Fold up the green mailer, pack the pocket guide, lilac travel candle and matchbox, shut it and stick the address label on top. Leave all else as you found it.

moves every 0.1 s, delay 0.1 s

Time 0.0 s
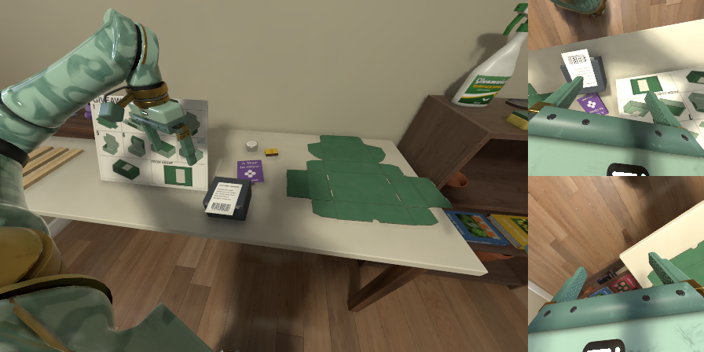C543 R631576276500600500413500550110e628536206 L446565339501600500414501551110e388540308 E530543

hold
R500496499 L500496499
R499488499e498488498 L499489499e499489498
R499480499501500500500e496478498 L499481498e499481496
R499473498e494473498 L499474498501500499500e499475497
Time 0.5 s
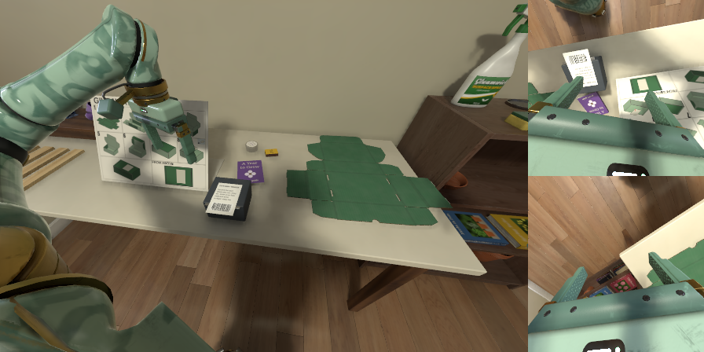C543 R632574277500600500413500550110e628536206 L446564339501600500414501551110e388540309 E530543

R499473498e494473499 L499473498e501475498
R500477500e494475500 L500476500e501475498
R500478501e494476501 L500478501e501475498
R500478500e494476501 L500478500e501474498
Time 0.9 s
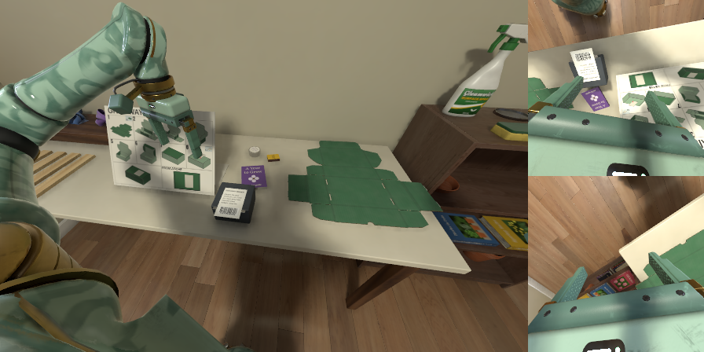C543 R634574281500600501413500550110e628534210 L449563344501600500414501551110e391540312 E530543

R500482500e494477501 L500481500500500500500e500475497
R500491500e496485501 L500490500e500481497
R501498500499500500500 L501497500e500491499
L501500500500500500500
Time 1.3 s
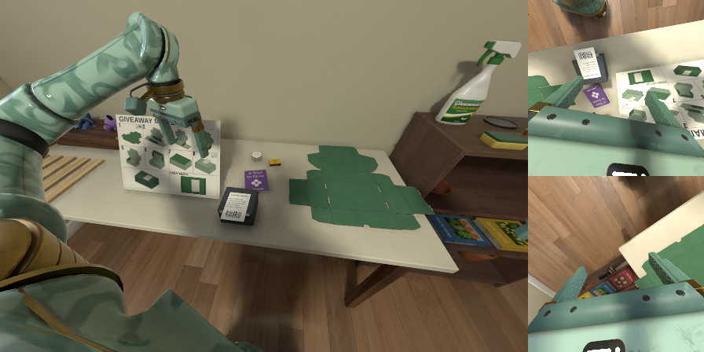C543 R636576285500600501413500550110e628534214 L451566347501600500414501551110e393539314 E530543

hold
hold
R499498499
hold
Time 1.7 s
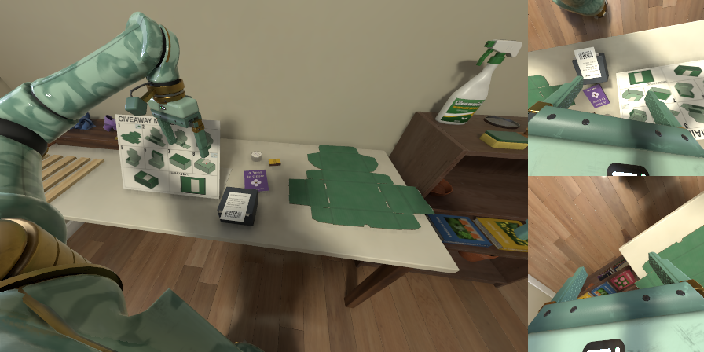C543 R636577284500600500413500550110e628534214 L451566347501600500414501551110e393538314 E530543

R499501501500499499500
R499504502501498498500
R498506503501497497500
R498508505501495496500e500501502
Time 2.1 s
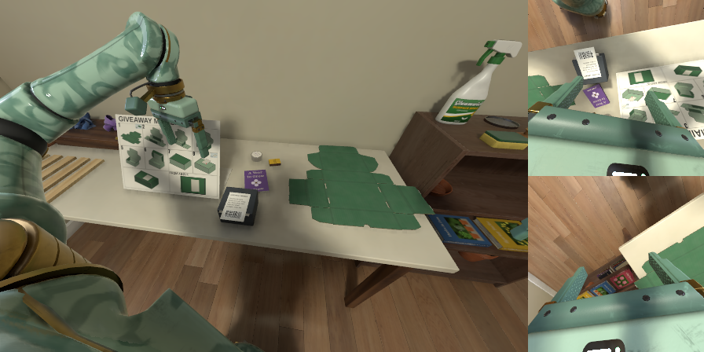C543 R636578285502600500413502548110e628534214 L451566347501600500414501551110e393538314 E530543

R497511508501493494500e499499504
R496514510501491493500e499502505
R494517511502489492500e499505505
R493519513502487491500e499507505
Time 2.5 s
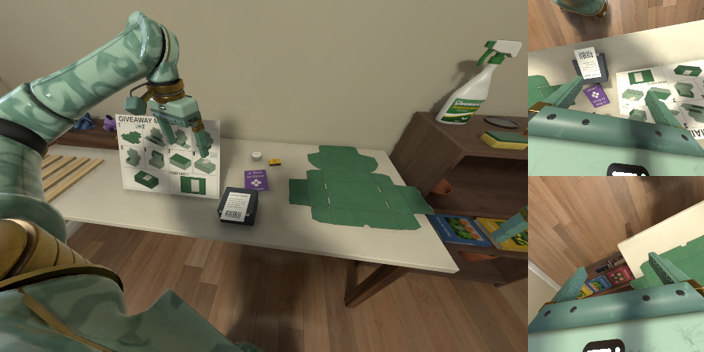C543 R635583289511599502408509538110e627535216 L451565347501600500414501551110e393538314 E530543

R491520516503485490500e499508505
R487522518504482489500e499508505
R483523520505478489500e498508507
R478523522506476489500e498509507
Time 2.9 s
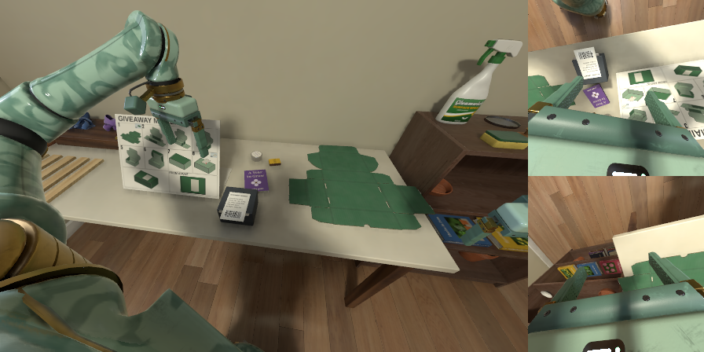C543 R630593296524596511404523515110e627538219 L451565347501600500414501551110e393538314 E530543

R472524524507472489500e498510507
R464524524508469489500e497512508
R455522524509465489500e497512507
R447519523511463491500e497512506
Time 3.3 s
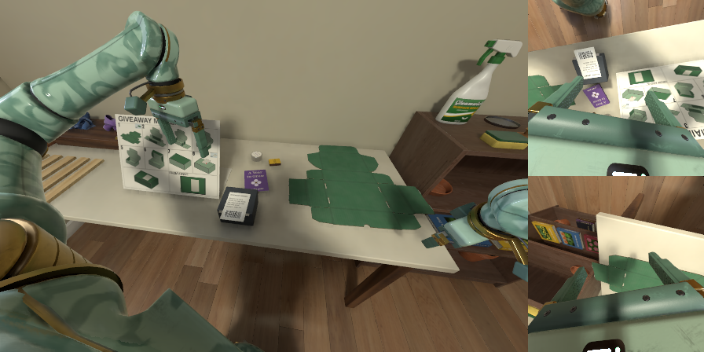C543 R617604307530589533411539477110e626543223 L451566347501600500414501551110e393538314 E530543

R443513524514463493500e498512504
R446501526519466496500e499510501
R459484528524473500500e502505494
R477466531527481504500e504500489
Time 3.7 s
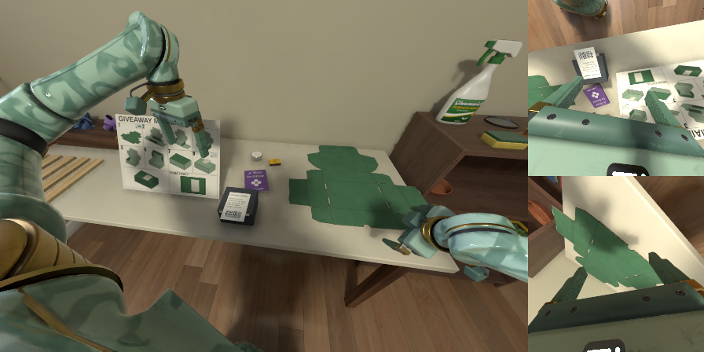C543 R594607317514575564435556448110e624547225 L451566347501600500414501551110e393538314 E530543

R492453530528485507500e506496484
R500446526527486507500e506496483
R502443518526484506500e506495481
R501445509523482504500e506494480
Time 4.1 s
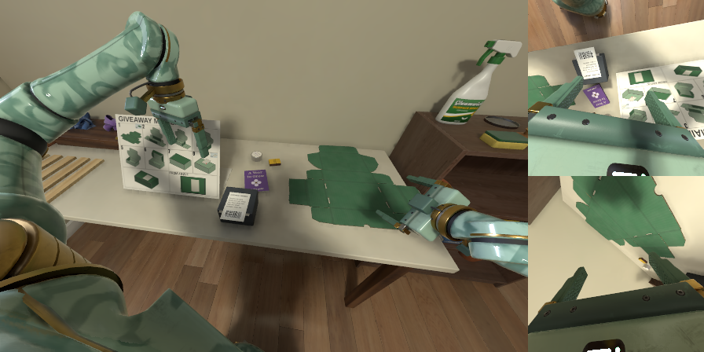C543 R591588329491545589441569458110e626546220 L451566347501600500414501551110e393538314 E530543

R498449499521480502500e505496481
R493456490518477500500
R482466480513474497500
R466478471509470494500e502497489
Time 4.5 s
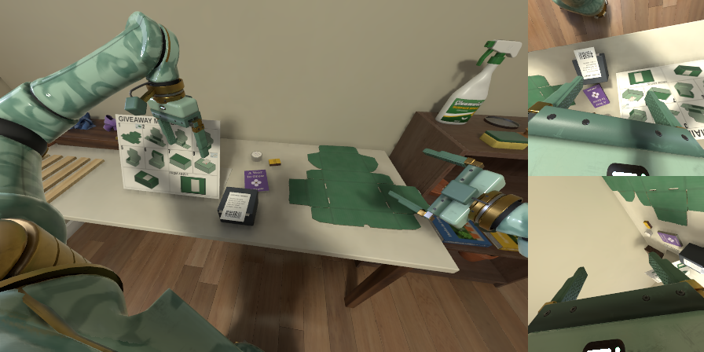C543 R589569328461520590453580462110e628544213 L451566347501600500414501551110e393538314 E530543

R450493462504466491500e501502495
R443509456499466488500e500503501
R445518452497467486500e499502505
R452525449495468484500e499502505
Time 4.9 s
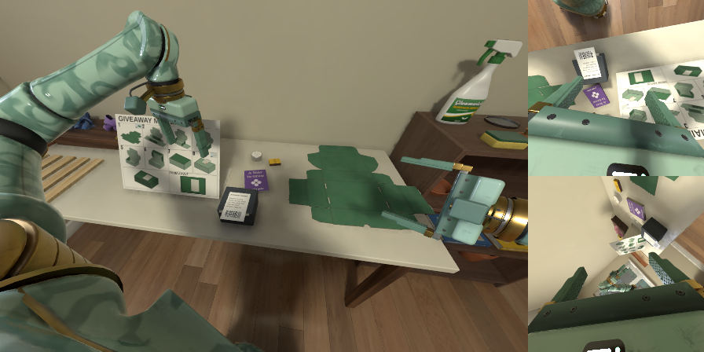C543 R567568312426526563488586450110e629543210 L451565347501600500414501551110e393538314 E530543

R463529449493471482500e498503508
R475532450492473480500e499502506
R486533454492477479500e499501506
R496532460492481478500e499502506
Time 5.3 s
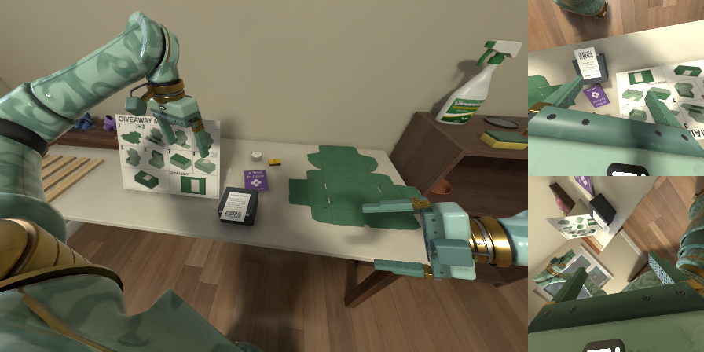C543 R553581292418552526532578446110e628544212 L451566347501600500414501551110e393538314 E530543

R504531465493484476500e498501508
R511527471494487476500e499500506
R515523477495491477500e499501505
R518520482496494477500e499501505
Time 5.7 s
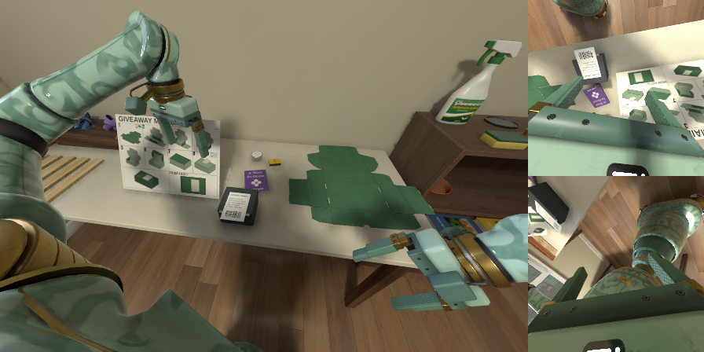C543 R555594278437578504567556451110e628545215 L451565347501600500414501551110e393538314 E530543

R520517486497496478500e498501506
R521513490498498480500e499502504
R520509494499499481500e500500504
R519506496500500483500e499500505
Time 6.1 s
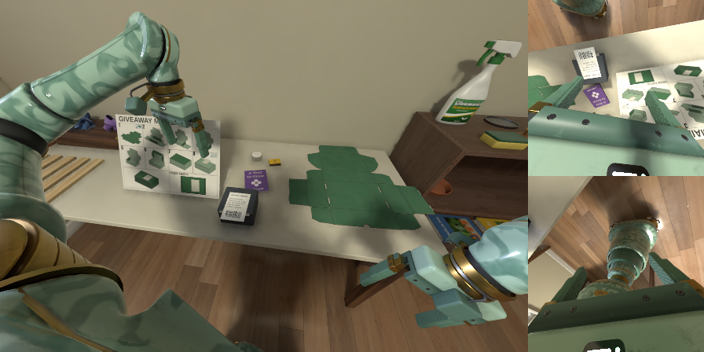C543 R563601272464593498583531453110e627546216 L451566347501600500414501551110e393538314 E530543

R517504498501501485500e499500504
R515503499502502486500e499501504
R513501500502503488500e499500503
R511500500501502491500e499499503
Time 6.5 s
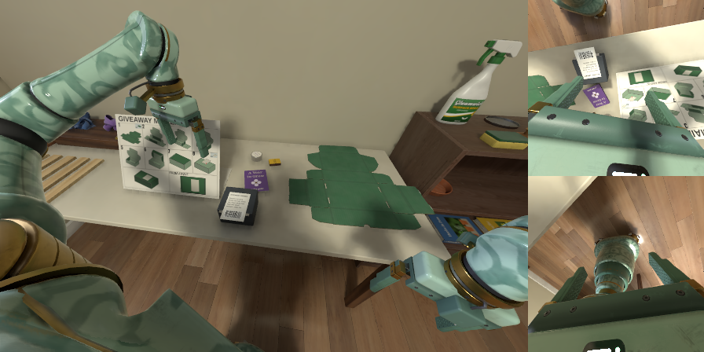C543 R569602271485599500587513452110e627546218 L451565347501600500414501551110e393538314 E530543

R509499500501502493500e499500502
R506500501502501495500e500501501
R504500501501501496500e500501501
hold
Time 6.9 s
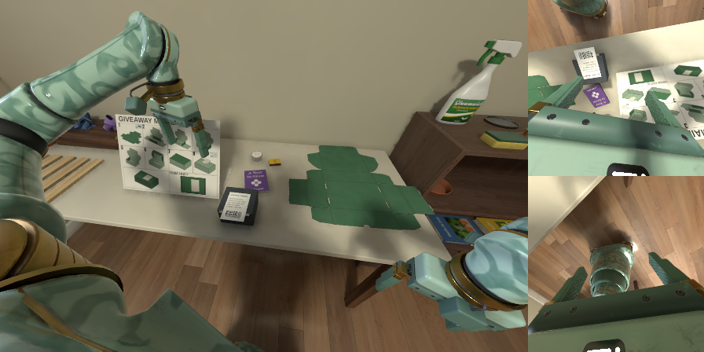C543 R573602272494600502587506450110e627546218 L451565347501600500414501551110e393538314 E530543

R500499499
hold
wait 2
B501499501
B503496503
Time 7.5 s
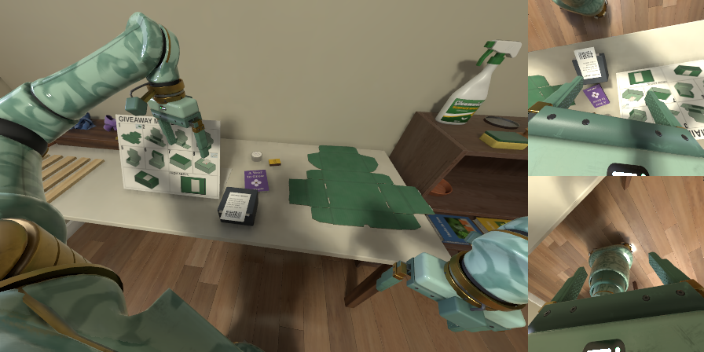C543 R573602272496600502586505450110e627546219 L451566347501600500414501551110e393538314 E530543

B506493506
R501500500 B509489509
B512486512
B515483514
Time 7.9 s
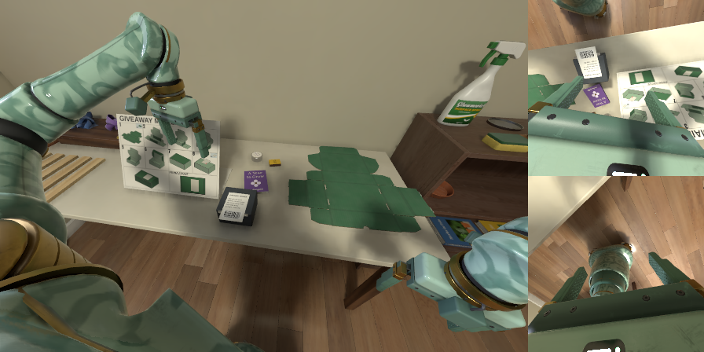C543 R573602272496600502586505450110e627546219 L451566347501600500414501551110e393538314 E530543

B517480517
B519478519
B522475521
B524473523
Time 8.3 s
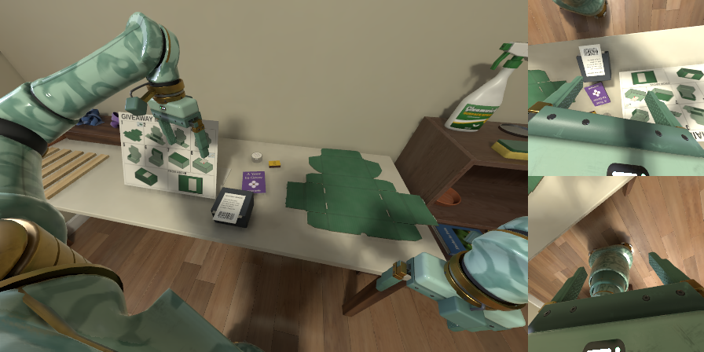C543 R573602272496600502586505450110e627546219 L451566347501600500414501551110e393538314 E530543

B526471525
B527470526
B528468527
B529467528
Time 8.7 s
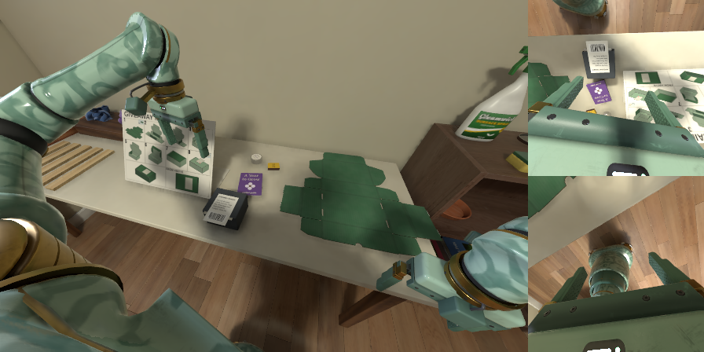C543 R573602272496600502586505450110e627546219 L451566347501600500414501551110e393538314 E530543

B529466528
B530465529
L500500500 B530466529
B530467529
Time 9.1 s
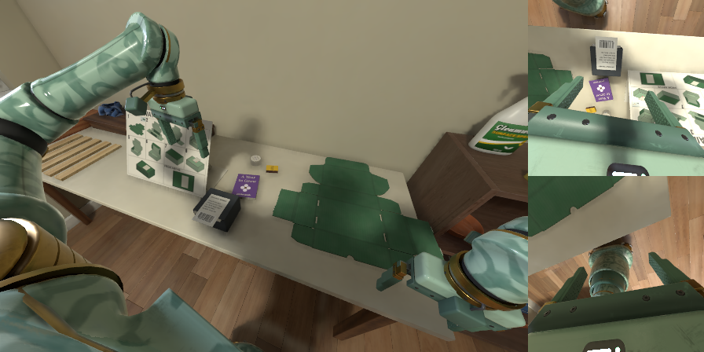C543 R573602272496600502586505450110e626546219 L451566347501600500414501551110e392538314 E530543

B528468527
B528468527
B527469526
B526470525
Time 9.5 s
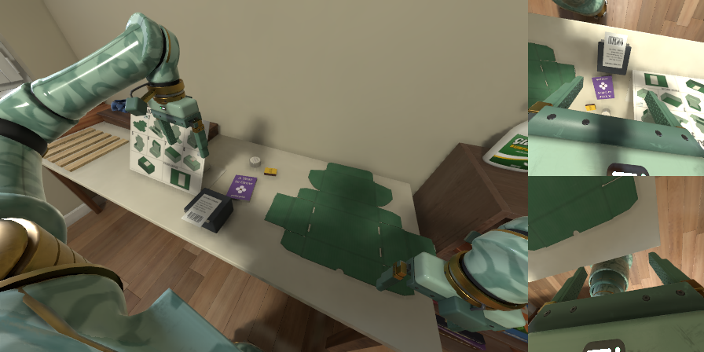C543 R573602272496600502586505450110e629546221 L451566347501600500414501551110e394538313 E530543

B523473523
B522475521
B520477519
B517480517
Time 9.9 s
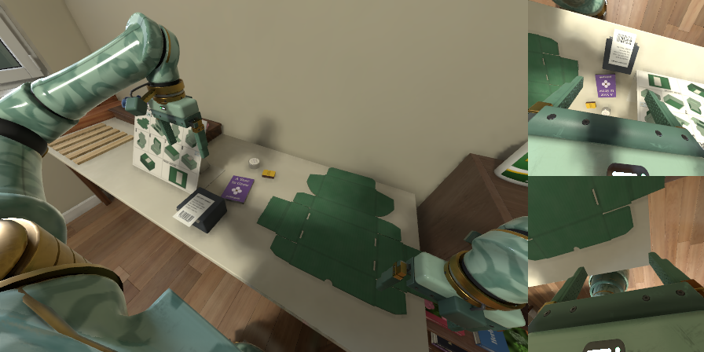C543 R573602272496600502586505450110e627546219 L451566347501600500414501551110e393538314 E530543

B515483515
B512486512
B509489509
B507492506
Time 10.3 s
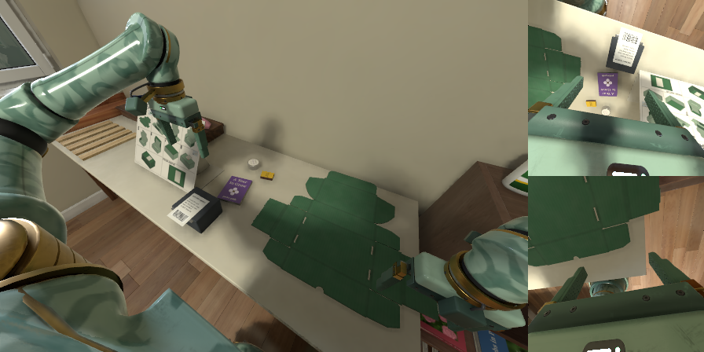C543 R573602272496600502586505450110e627546219 L451566347501600500414501551110e392538314 E530543

B504496503
hold
hold
hold
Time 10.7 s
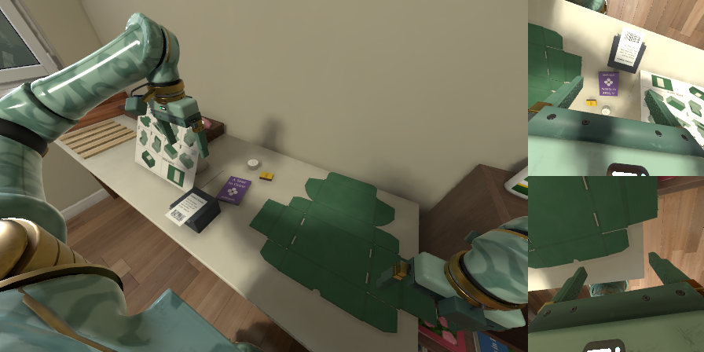C543 R573603272495600502586505450110e626546219 L451566347501600500414501551110e392538314 E530543

hold
E499501
E483507
E455518
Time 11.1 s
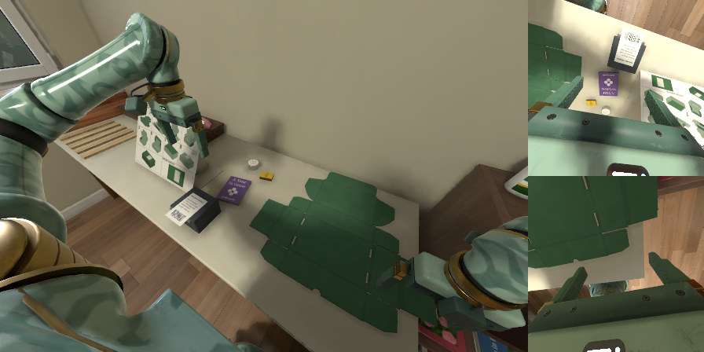C543 R573602272496600502586505450110e627546219 L451566347501600500414501551110e392538314 E530543

E423530
E403537
E403537
E425529
